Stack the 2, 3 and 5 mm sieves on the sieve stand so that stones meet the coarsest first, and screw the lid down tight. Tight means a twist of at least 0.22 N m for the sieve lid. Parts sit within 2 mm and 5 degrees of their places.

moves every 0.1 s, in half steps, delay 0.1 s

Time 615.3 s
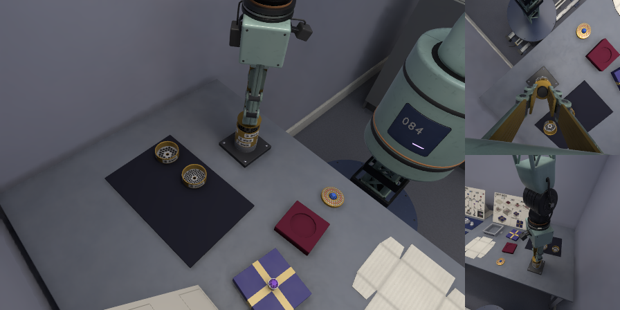C552 R524627384502600499489499401028e563432392

hold
hold
R500502500
R500504500
R500504500
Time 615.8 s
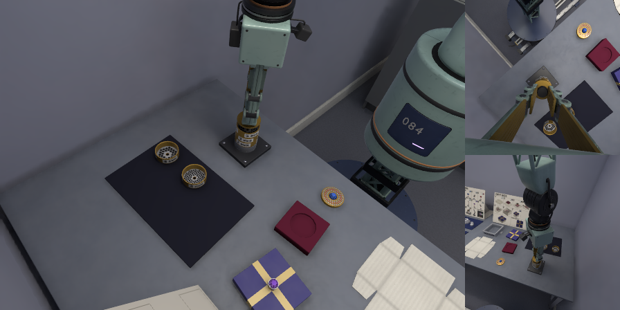C552 R524627384502600499489499401028e563432392

R500502500
R500502500
R500504500
hold
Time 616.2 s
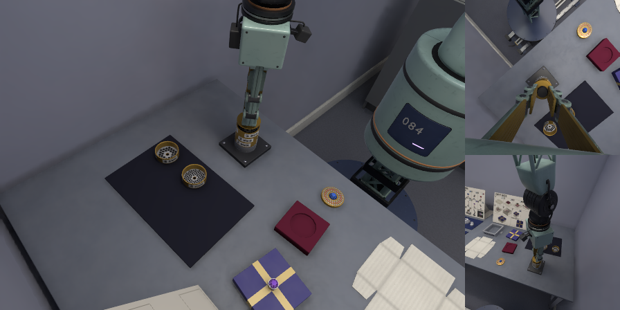C552 R524628384502600499489500401028e562433392

R500502500
R500502500
hold
R499502498
